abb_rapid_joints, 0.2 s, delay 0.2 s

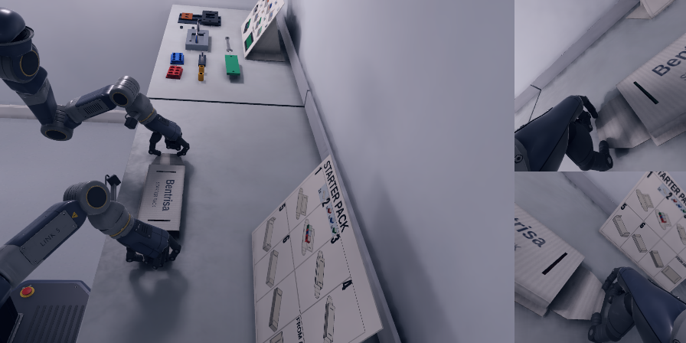R joints 58 64 -99 117 31 -76 62, 455 -168 857, 0 0 -100, 100 1 0, 28, tips 15 17 108, 16 77 108, 6 43 68, -10 41 61, -22 40 55. L joints 71 28 -74 117 20 -86 17, 452 241 858, 0 0 -100, -100 -1 0, 28, tips 16 -18 107, 16 -78 108, 7 -44 68, -10 -41 61, -21 -40 55. Torso joints 542. Base. Camera 571 -805 1634, 12 78 -61, 99 -7 10
T_ROB_R: MoveAbsJ [58.3,64.2,-99.1,117.3,30.6,-75.7,62.4], vmax, fine, tool0;
T_ROB_R: g_MoveTo 28.0;
T_ROB_R: Set_thumb [15.3,17.3,107.8];
T_ROB_R: Set_index [15.9,77.1,108.4];
T_ROB_R: Set_middle [6.4,43.5,68.3];
T_ROB_R: Set_ring [-9.6,40.9,61.0];
T_ROB_R: Set_little [-21.6,40.1,54.8];
T_ROB_L: MoveAbsJ [71.4,28.1,-74.3,117.5,20.3,-85.7,16.8], vmax, fine, tool0;
T_ROB_L: g_MoveTo 28.1;
T_ROB_L: Set_thumb [15.9,-17.7,107.1];
T_ROB_L: Set_index [16.3,-77.7,108.0];
T_ROB_L: Set_middle [6.6,-43.8,68.4];
T_ROB_L: Set_ring [-9.7,-41.2,60.8];
T_ROB_L: Set_little [-21.4,-40.4,55.3];
Set_torso [541.7];
Set_base [0.0,0.0,0.0];

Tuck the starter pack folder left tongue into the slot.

T_ROB_R: MoveAbsJ [58.1,64.5,-98.5,117.5,31.2,-76.1,62.3], vmax, fine, tool0;
T_ROB_R: g_MoveTo 13.1;
T_ROB_R: Set_thumb [16.4,24.3,105.7];
T_ROB_R: Set_index [16.9,69.6,105.4];
T_ROB_R: Set_middle [6.4,44.0,64.7];
T_ROB_R: Set_ring [-10.1,41.8,58.6];
T_ROB_R: Set_little [-21.6,40.6,53.2];
T_ROB_L: MoveAbsJ [70.6,28.7,-73.7,117.7,20.7,-86.4,17.4], vmax, fine, tool0;
T_ROB_L: g_MoveTo 13.1;
T_ROB_L: Set_thumb [16.9,-24.1,105.1];
T_ROB_L: Set_index [17.3,-68.7,106.0];
T_ROB_L: Set_middle [6.6,-44.3,66.0];
T_ROB_L: Set_ring [-10.2,-42.3,58.3];
T_ROB_L: Set_little [-21.5,-40.9,52.8];
